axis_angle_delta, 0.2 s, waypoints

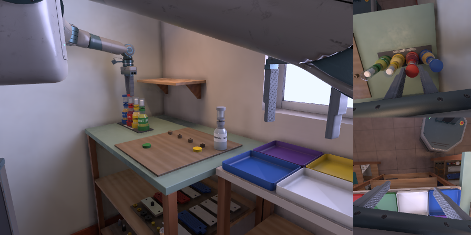R 541 -324 252, 0 0 -100, 0 100 0, 128. L 464 764 208, 0 0 -100, -21 98 0, 38. Base. Camera 133 -619 374, 41 88 -23, 90 -43 -3

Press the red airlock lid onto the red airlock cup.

right position: 0.0 0.0 0.0; rotation: 0.71 -0.70 0.00 0.1
left gripper: 3.5
base: 0.0 0.0 0.0
